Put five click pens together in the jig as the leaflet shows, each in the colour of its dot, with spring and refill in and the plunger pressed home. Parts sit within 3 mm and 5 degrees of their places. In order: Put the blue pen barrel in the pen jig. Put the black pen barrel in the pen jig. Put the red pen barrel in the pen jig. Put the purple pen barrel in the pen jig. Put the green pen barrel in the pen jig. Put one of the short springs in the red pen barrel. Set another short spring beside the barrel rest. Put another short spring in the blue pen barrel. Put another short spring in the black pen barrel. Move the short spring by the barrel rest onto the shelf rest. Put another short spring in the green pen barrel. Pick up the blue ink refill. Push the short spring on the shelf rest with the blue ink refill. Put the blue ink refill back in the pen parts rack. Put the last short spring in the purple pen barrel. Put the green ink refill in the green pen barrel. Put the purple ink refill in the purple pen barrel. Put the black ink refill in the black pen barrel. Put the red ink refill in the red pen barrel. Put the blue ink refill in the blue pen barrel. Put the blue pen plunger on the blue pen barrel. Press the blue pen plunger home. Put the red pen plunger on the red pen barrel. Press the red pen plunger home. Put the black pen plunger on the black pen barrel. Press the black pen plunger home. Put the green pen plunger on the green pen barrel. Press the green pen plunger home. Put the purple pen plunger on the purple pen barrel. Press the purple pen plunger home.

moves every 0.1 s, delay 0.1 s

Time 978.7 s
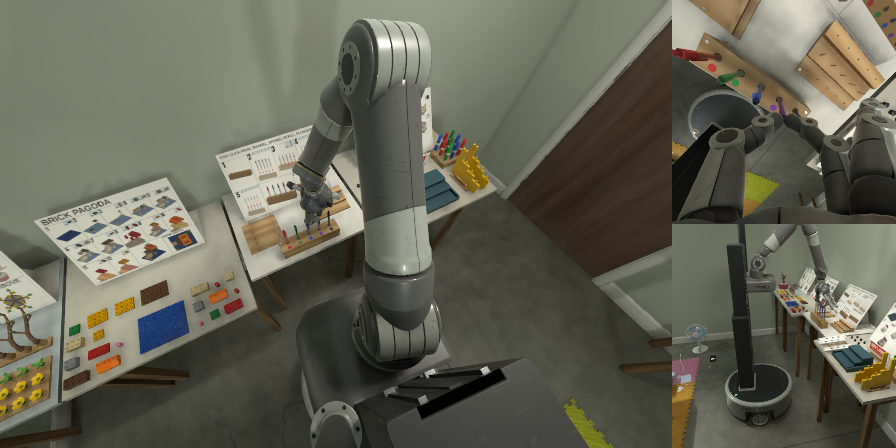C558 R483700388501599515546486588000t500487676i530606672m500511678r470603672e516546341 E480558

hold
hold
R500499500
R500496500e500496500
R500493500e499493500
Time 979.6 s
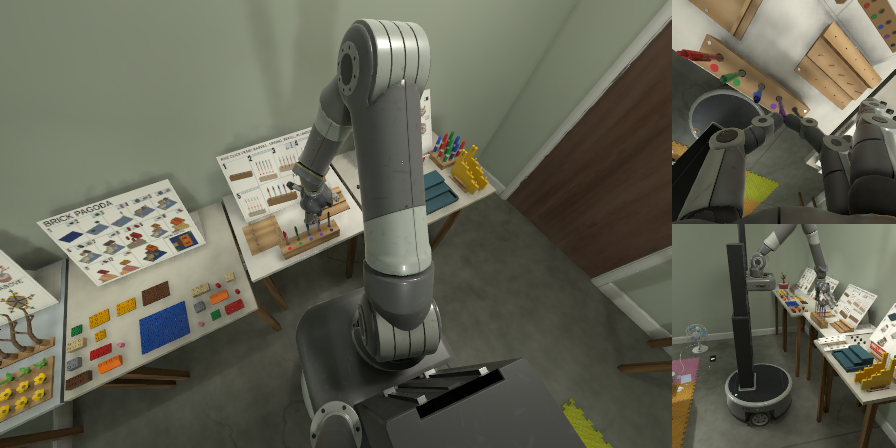C558 R483700388500599515546486588000t500487676i530606672m500511678r470598675e516546341 E480558

hold
hold
hold
hold
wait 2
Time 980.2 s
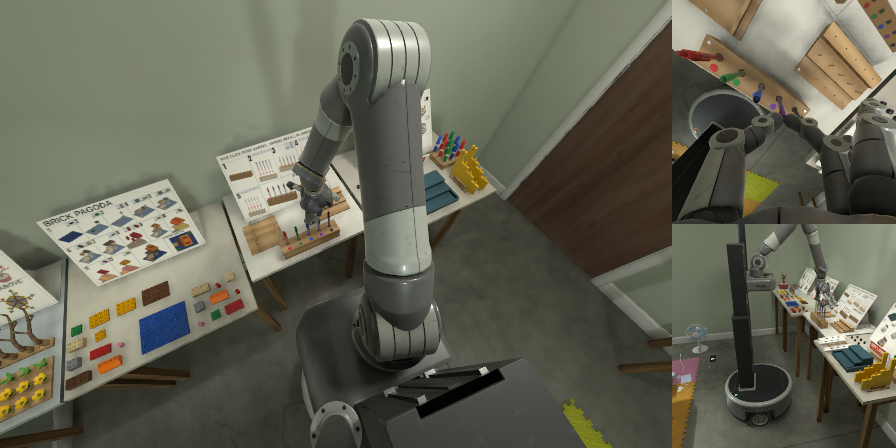C558 R483700388501599515546486588000t500487676i530606672m500511678r470598675e516545341 E480558

R500502500
R501505500e500505500
R501507500e501507499
Re501504499
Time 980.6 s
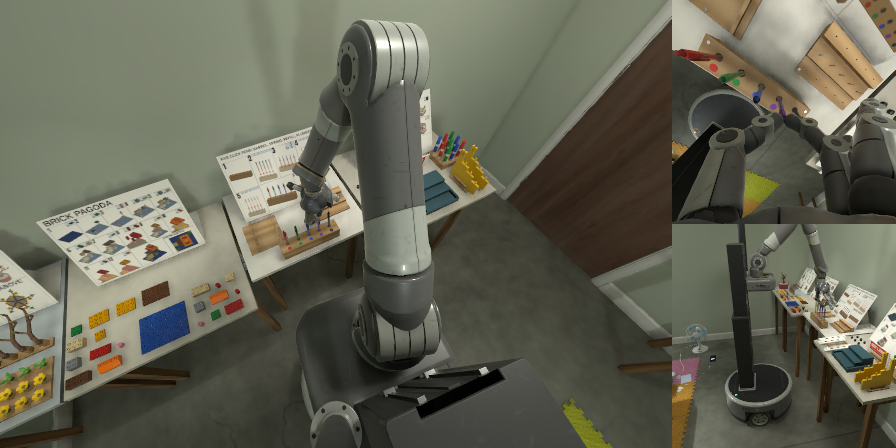C557 R483701388501599515546486588000t500487676i530606672m500511678r470598675e515546341 E480558

hold
hold
hold
hold
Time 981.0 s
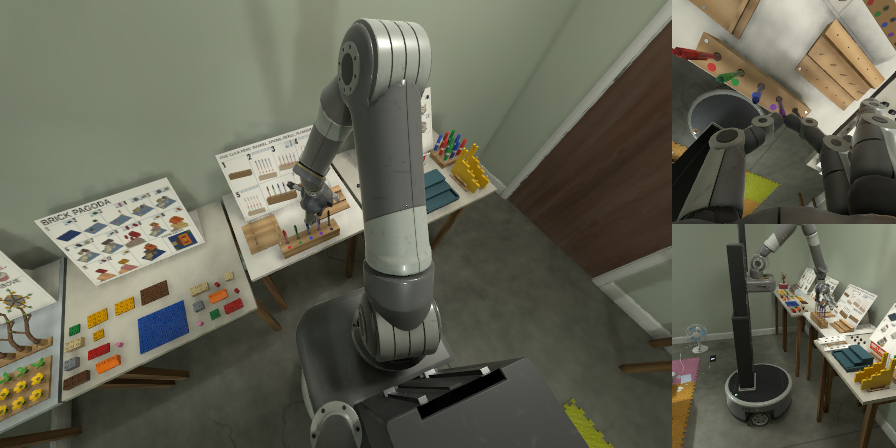C558 R483700388501599515546486588000t500487676i530606672m500511678r470598675e516545341 E480558

Rt500505498i500502499m500492497r500499500
Rt500502499i500501500m500497499
Rt500499500m500501500r500501500
Rt500498500m500502500r500501500
Rt500497500m500503500
Rt500496500m500504500
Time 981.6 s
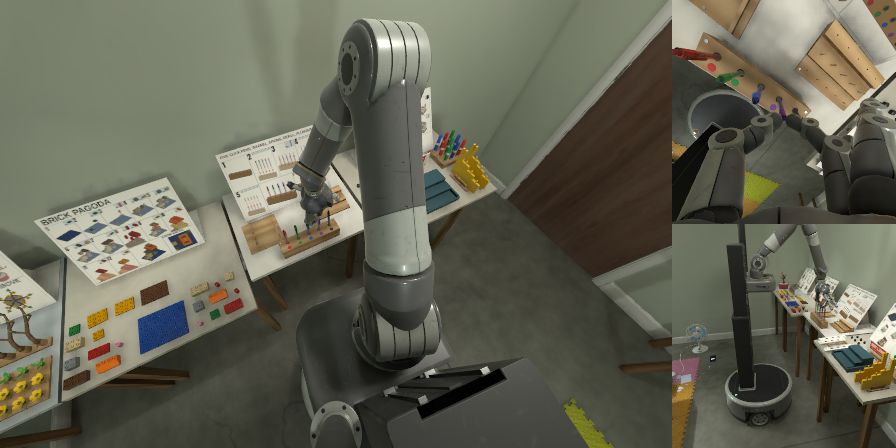C558 R483700388501599515546486588004t500485676i530606672m500513678r470598675e516545341 E480558

Rt500495500i500509494m500505500r500512493
Ri500511492r500515491
Ri500509494m500502500r500515490
Ri500512491r500513491
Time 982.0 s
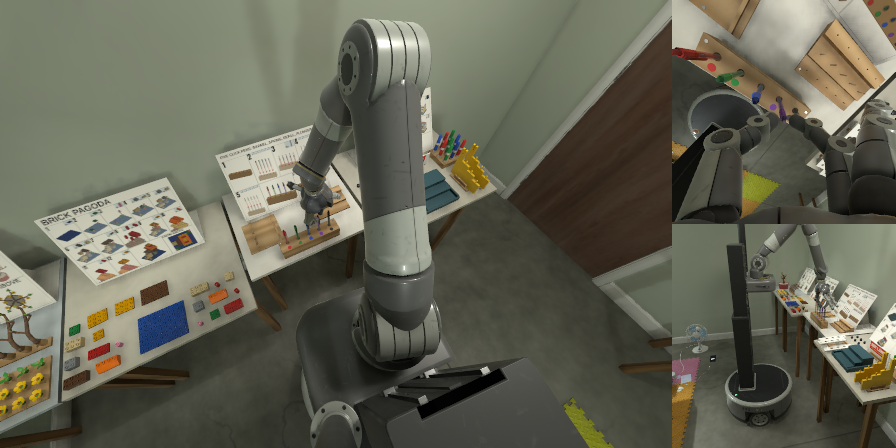C558 R483700388501599515546486588013t500481676i530612668m500517678r470610669e516545341 E480558

Rr500512490
Ri500507494r500509492
Ri500505495
Rr500503497
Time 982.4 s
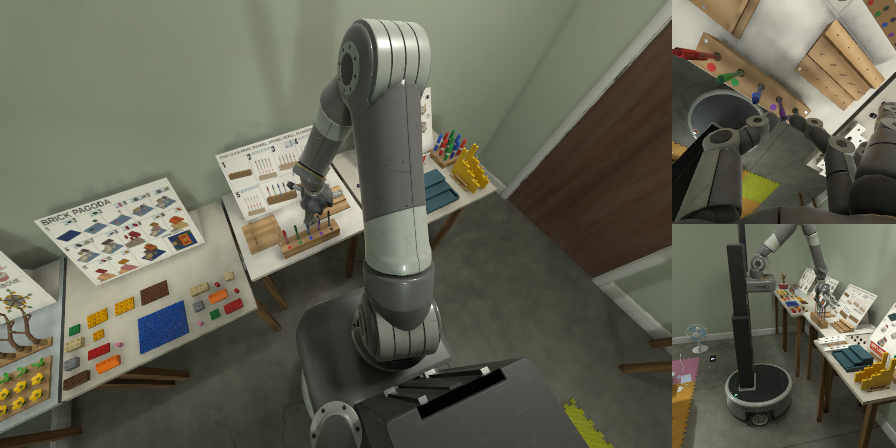C558 R483700388501599515546486588014t500480676i530622660m500518678r470619662e516545341 E480558

Rr500503497
Rr500506495
Rr500507494
hold
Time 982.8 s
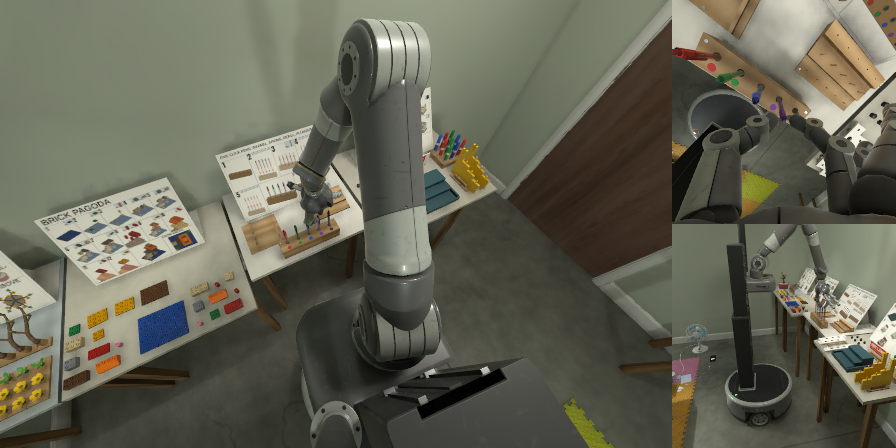C558 R483700388501599515546486588014t500480676i530624657m500518678r470620662e516545341 E480558

hold
hold
R500494500500499500500
R500488500
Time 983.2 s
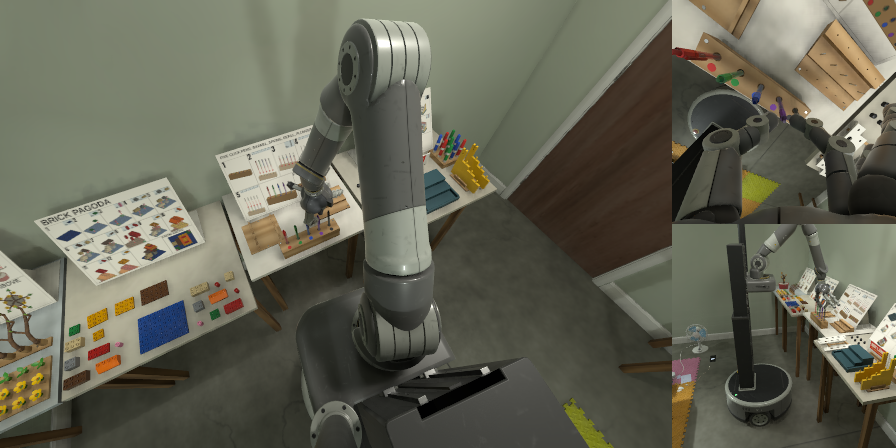C558 R483700388501599515546486588014t500480676i530624657m500518678r470624657e516545341 E480558

R501482499500502501500
R501478498499504501500
R499477499498508502500
R497477499498512503500
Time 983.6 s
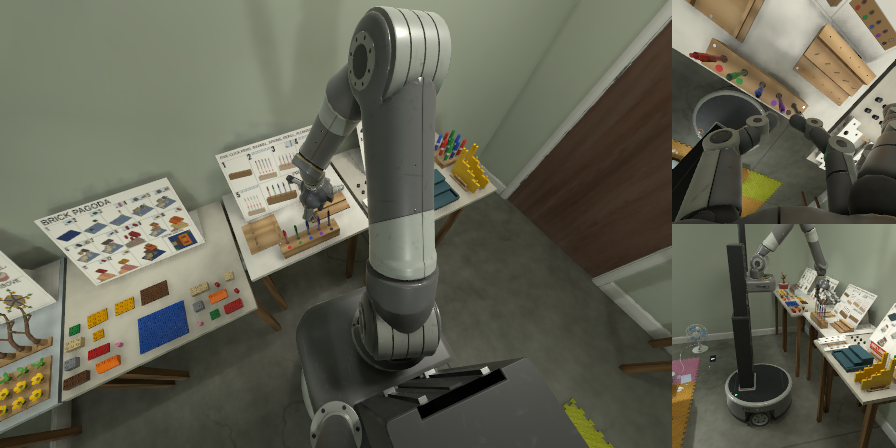C558 R483692388500599515549487586014t500480676i530624657m500518678r470625657e519541337 E480558

R494479498498514504500
R493482497498513504500
R493485497498512503500
R494488498498511503500
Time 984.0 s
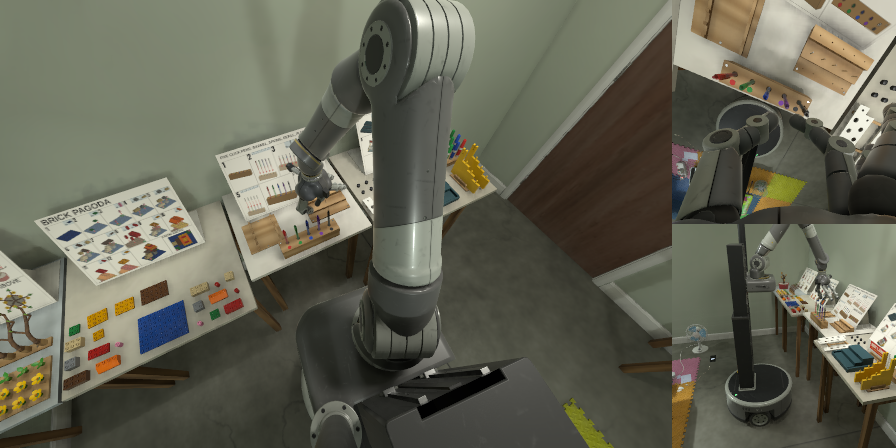C557 R481683387497599513566492574014t500480676i530624657m500518678r470625657e522537331 E480558

R494491499498509503500
R495494499499508502500
R497498499
hold
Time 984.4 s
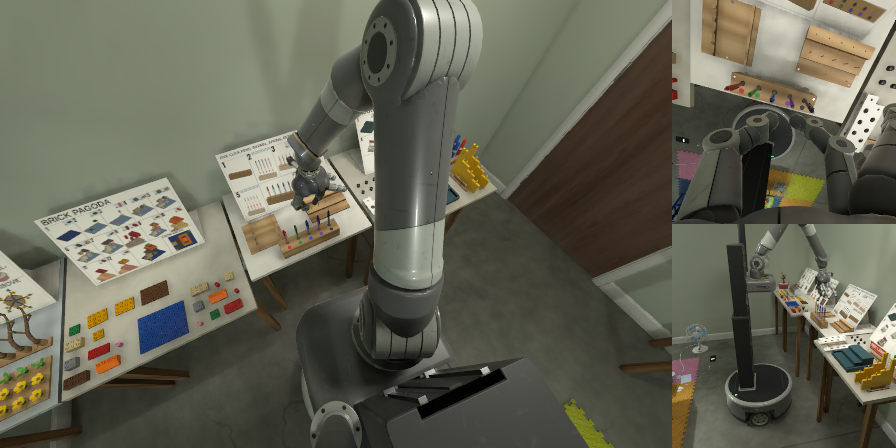C558 R479680386496599511576496565014t500480676i530624657m500518678r470625657e522535328 E480558

R500500500
hold
hold
hold
hold
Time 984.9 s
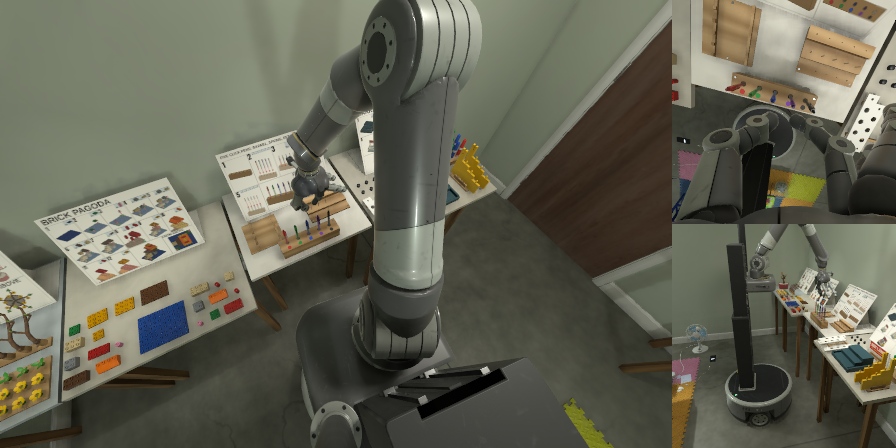C558 R479680386496599511576496565014t500480676i530624657m500518678r470625657e522535328 E480558

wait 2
R500494499t500497500m500503500
R501487498t500489500m500511500
R501482497t500481500m500519500
R501481498t500475500m500525500
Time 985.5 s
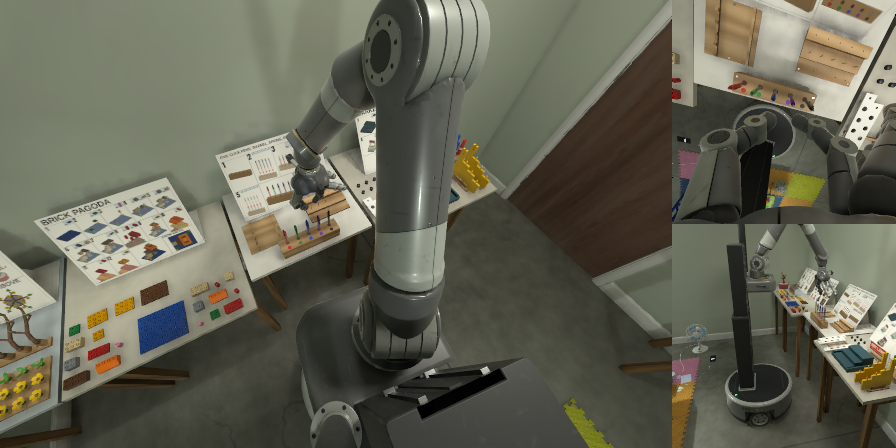C558 R479676385496599511576496565025t500475676i530624657m500523679r470625657e523533326 E480558

R501482498t500472500m500527500
R502482497t500471499m500528499
R502481496t500472499m500528499
R502481496t500470499m500528499
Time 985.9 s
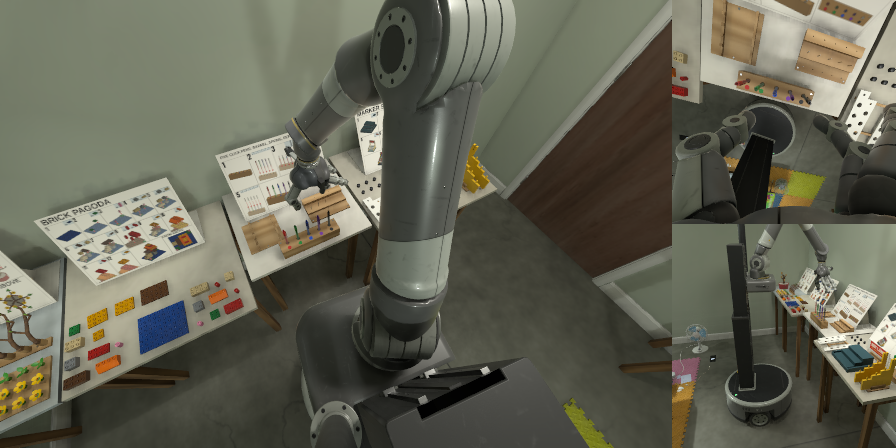C558 R479668384495599512576496565088t500444676i530624657m500556679r470625657e524530319 E480558

R503482495t500470500m500528500
R504483494t500476500e506494485
R504485494t500484499m500512499
R503488494t500494500
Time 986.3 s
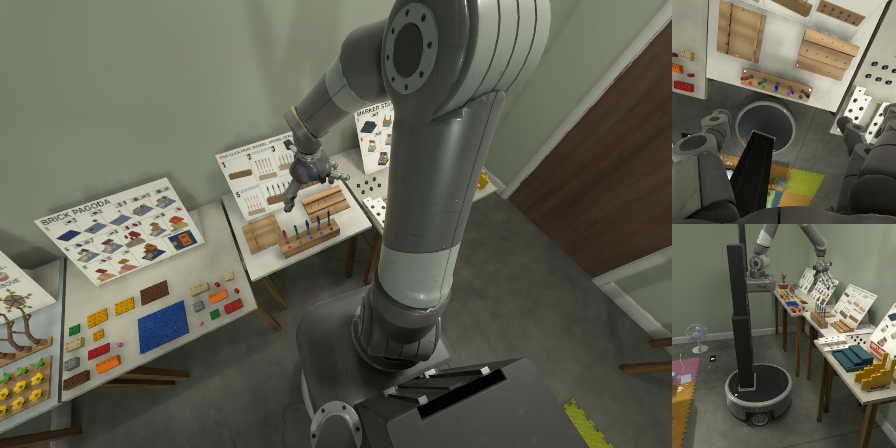C558 R481660382496599512576496565152t500412676i530624657m500587678r470625657e526526312 E480558

R502491494t500497500m500502500
R502493495t500499500
R502495498
hold
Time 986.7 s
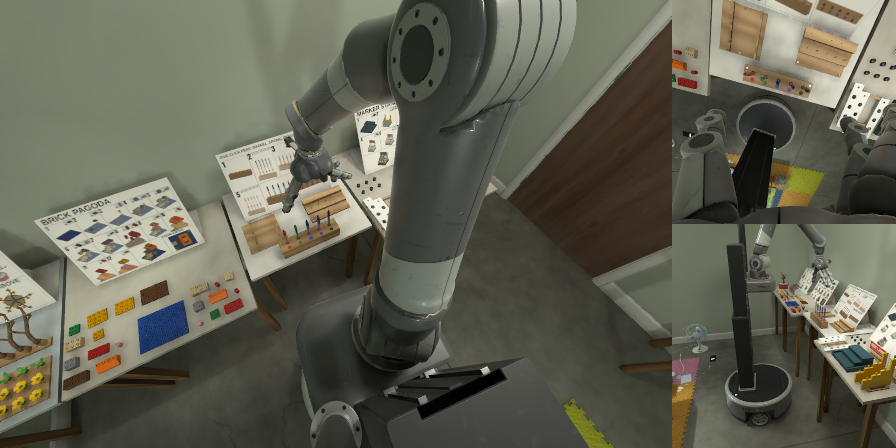C557 R482656380496599512576496565152t500407676i530624657m500591678r470625657e526524307 E480558

hold
hold
hold
hold
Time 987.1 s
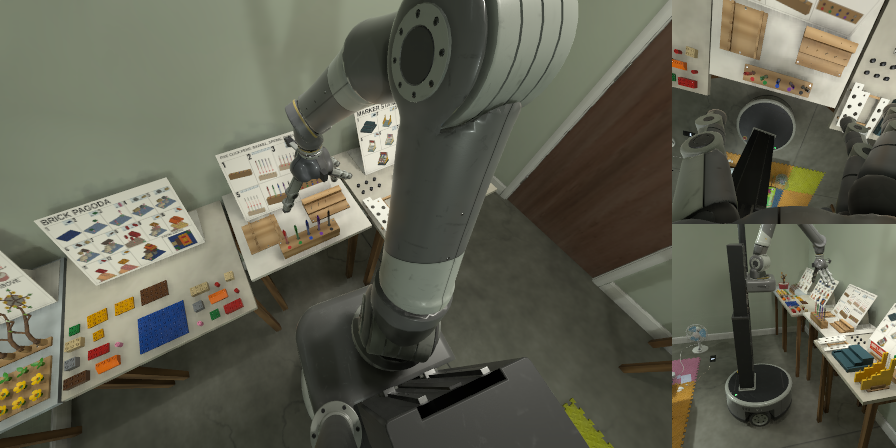C558 R482656380496599511576496565152t500408676i530624657m500590678r470625657e526524306 E480558

hold
hold
hold
hold
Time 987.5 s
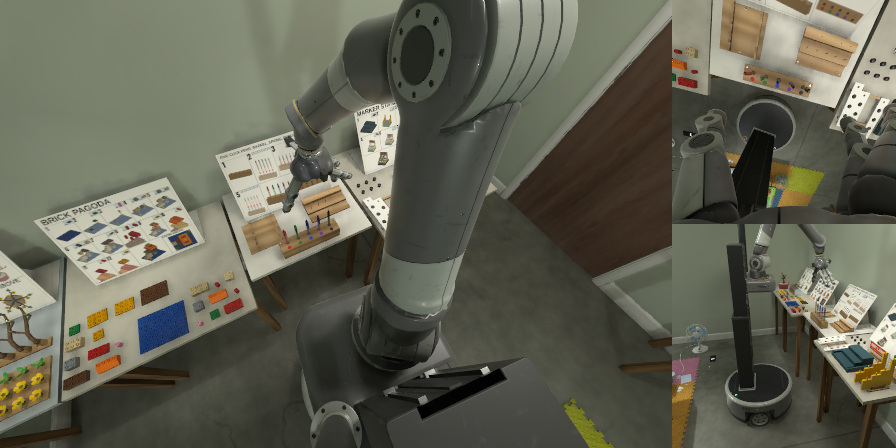C558 R482656380496599511576496565152t500408676i530624657m500590678r470625657e526524306 E480558

hold
hold
hold
hold
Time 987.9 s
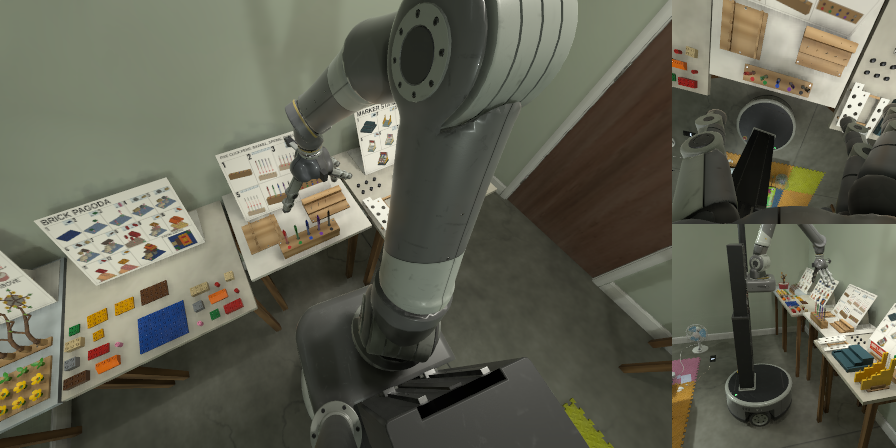C558 R482656380496599511576496565152t500408676i530624657m500590678r470625657e526524306 E480558

done
